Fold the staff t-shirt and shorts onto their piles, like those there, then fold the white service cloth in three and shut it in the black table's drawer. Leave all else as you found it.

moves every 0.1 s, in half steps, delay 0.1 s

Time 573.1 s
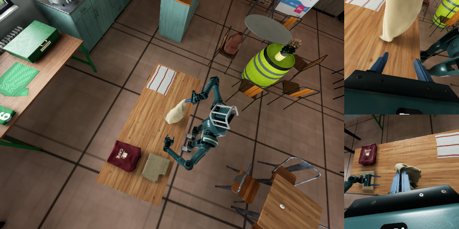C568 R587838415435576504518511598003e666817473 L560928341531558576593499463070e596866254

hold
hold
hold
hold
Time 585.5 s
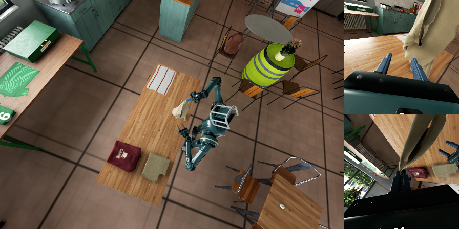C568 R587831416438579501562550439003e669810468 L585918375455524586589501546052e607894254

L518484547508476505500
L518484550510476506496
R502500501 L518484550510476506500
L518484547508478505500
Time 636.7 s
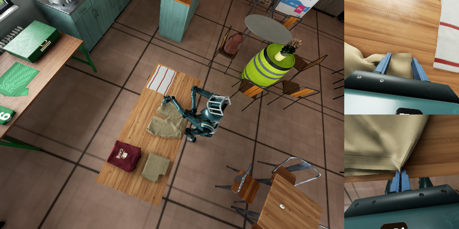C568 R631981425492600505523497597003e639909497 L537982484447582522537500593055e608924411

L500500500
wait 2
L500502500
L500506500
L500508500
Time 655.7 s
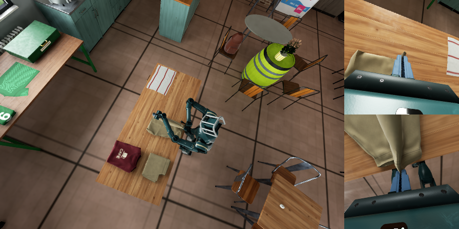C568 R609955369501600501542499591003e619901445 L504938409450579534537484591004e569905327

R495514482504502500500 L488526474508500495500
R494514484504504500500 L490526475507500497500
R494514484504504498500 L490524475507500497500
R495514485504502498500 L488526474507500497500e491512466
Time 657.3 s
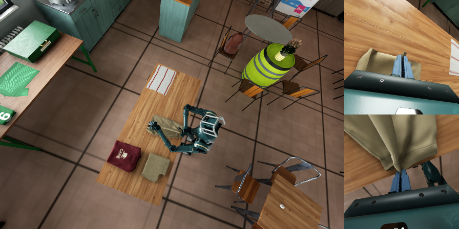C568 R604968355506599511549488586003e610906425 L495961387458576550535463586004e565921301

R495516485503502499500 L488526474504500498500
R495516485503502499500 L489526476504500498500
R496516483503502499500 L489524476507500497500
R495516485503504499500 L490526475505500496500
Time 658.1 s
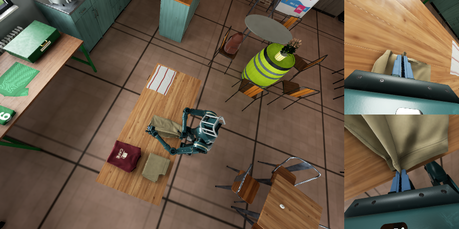C568 R601975348508599515552484584003e608910416 L490972376462573556533454582004e566929294

R495516485503502499500 L491524477504500498500
R496512488 L491522480504500498500
R496510491500502500500 L494518484504500498500
R497508493500502500500 L495514490504500498500
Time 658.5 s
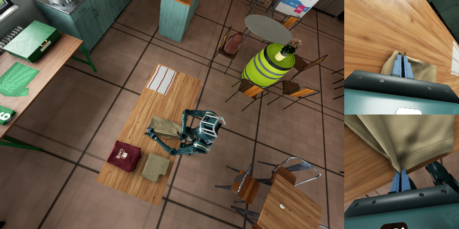C568 R600978345508598516553482583003e608911411 L488977371464572559533451581004e567932293

L495508492
R499502497 Le498494499
hold
hold
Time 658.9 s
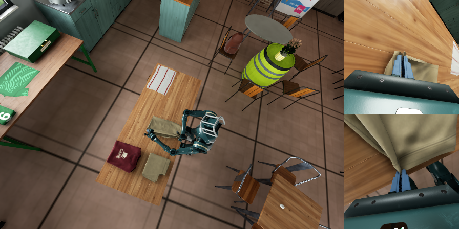C568 R600979345508598516553482583003e608912410 L488979370464572560532450580004e568933292

hold
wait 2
R499504497 L498504496503500499500
R498510496503502499500 L498506492506500499500
R496514495 L498508489507500497500
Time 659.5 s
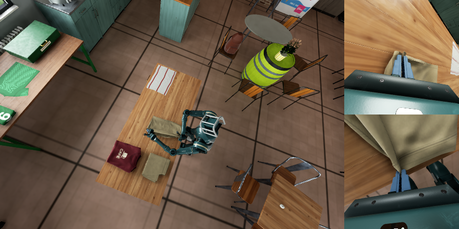C568 R600980345508598516553482583003e608912410 L488979370464571560532449580004e568933292

R497514493500500500514 L498506489505500496509
R499506494498500499510 L498502492
R499500497500500500516 L498496492500500500524
R501496498500500500500 L497492493
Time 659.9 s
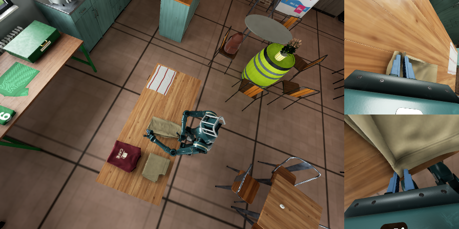C568 R599982343509598517554481582016e608914408 L487980367466570563531446578013e568934291

R502494497500500500514 L497492493500500500508
R504484498 L494490487
R506474499 L491486477497500501500
R506470502 L488484474496500502500
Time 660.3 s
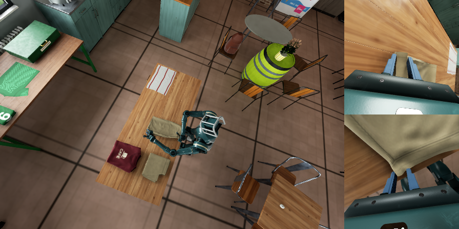C568 R600981343509598517554481582027e608913408 L487979366466570563531446578030e568933290

R506470502500500500503 L487486473496500502504
R507468500 L487486473494500501500
R506468502500502500504 L489484476494500501504
R501466510498504503500 L496478483493500503500
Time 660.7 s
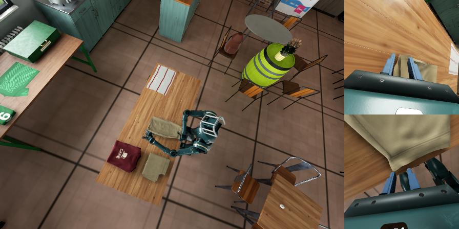C568 R601974343509598517554481582030e608909409 L484975359465572560532449580034e568931288

R495462518495506504508 L505470489490502501509
R488450530493510507500 L513454491484504499500
R484440537491514511509 L518444490482504498510
R481438540490516512500 L522442488479504499500
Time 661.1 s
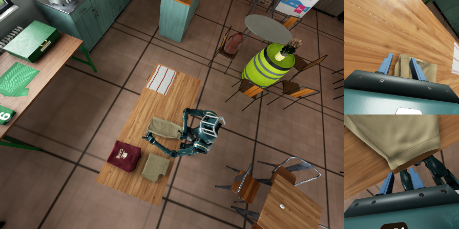C568 R600965347506599513558486580042e608905415 L484968356465576555534455583047e567927286

R482444543491514511507 L525446487479504499507e496456488
R481454545495512508500 L526454488479508499500
R479464548496512507504 L529460488481514497504
R481470549498510503500 L535464486479520496500
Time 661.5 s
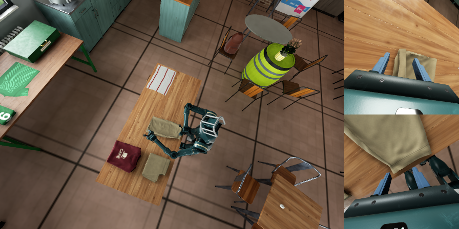C568 R596952356498600506567496574058e612898428 L489956354467584544537468587063e566918283

R481472552500508500506 L538464489479522496504
R478472553500508500500 L541466491479524496500
R476474553500508500504 L544468490480526494504
R476478556500508500500 L550470489480526494500
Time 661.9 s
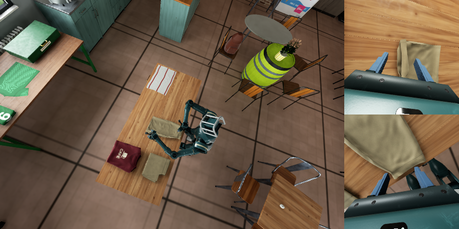C568 R592947366497600505572498570068e616896437 L496949351475590536548479585071e566912283

R475480558500508500505 L552472488480524494504
R474480559502508501500 L557474489479524496500
R473484561503508499505 L559478490479526496504e503474492
R472488563500506500500 L561480489480524494500
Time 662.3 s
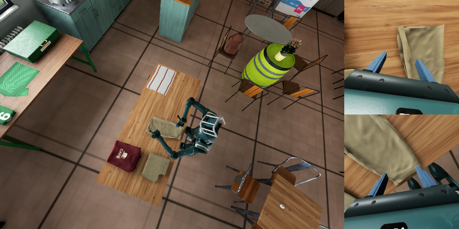C568 R586941380497600505576499565077e620895446 L509942349485596524565491576079e567908281

R471492560500506500503 L561482489482524495500
R476496549500506500500 L553490491483520496500
R482498536 L538494493488514497500
R490500520502502501500 L519498496
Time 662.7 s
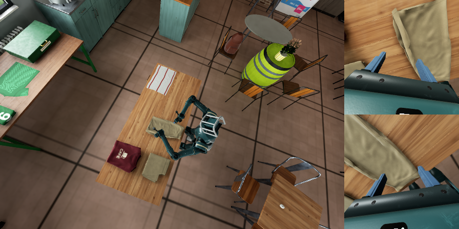C568 R580939392498600505579499561085e624895452 L522939347490599513577499564083e567904279

L506498499498502499505
hold
hold
hold
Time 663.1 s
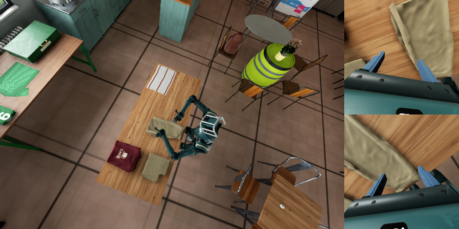C568 R579939395498600506580498560085e625895453 L524938346491599510579500562088e568904279

hold
L500502507500506500500
L498502515498514499500
L495506523497522498505
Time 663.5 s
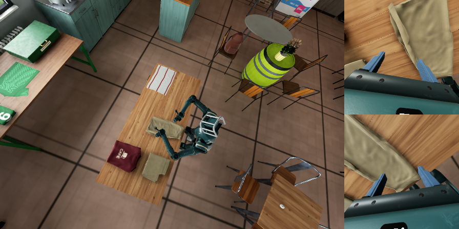C568 R579939395497600506580498560085e625895453 L524938347492599510581500559088e567904279

L493510526496528500500
L493516529496532500500
L493520529496532500500
L493526529496532500500
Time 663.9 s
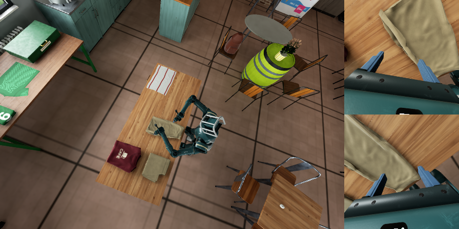C568 R579939395497600506580498560085e625895453 L523941353495600509591501540093e566904286

L494530527496530500505
L494534527494530498500
L496538528494532498503
L496542528496532500500
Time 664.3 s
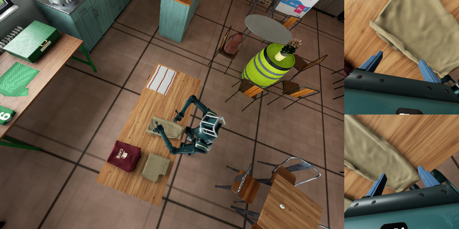C568 R579939395497600506580498560085e625895453 L521948359498600505598501518101e565906294

L497544527496530500503
L497544527496530500500e501512532
L497548527496530500500e498514532
L497550527496530500500e502518534
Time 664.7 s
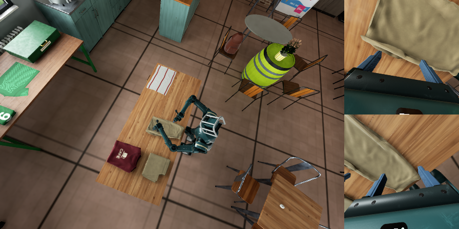C568 R579939395497600506580498560085e625895453 L521957365500600502600500494104e564910301

L497554527496530500504e502520537
L499564528500528500500
L501574524500524500500
L500566519500518500500
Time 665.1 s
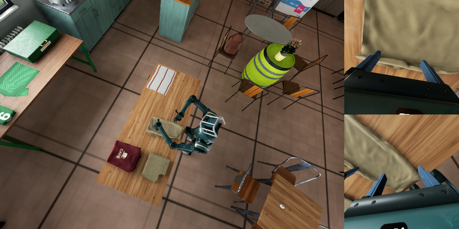C568 R579939395497600506580498560085e625895453 L521971371501600500596500473108e565914309

L499550513502512501500
L497532501502506501500
L495518485499502502500
L490508475
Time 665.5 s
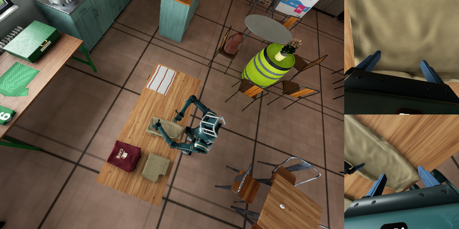C568 R579939395497600506580498560085e625895453 L520980372500600500594500465108e566920312

L487504468500500500500
L485502464
L486502463
L485502464
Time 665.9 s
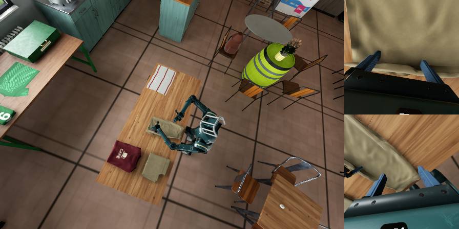C568 R579939395497600506580498560085e625895453 L517981365500600500594500465108e565921308

L485500464
L485500460e498494473
L486500458e499494471
L483498456e499492471
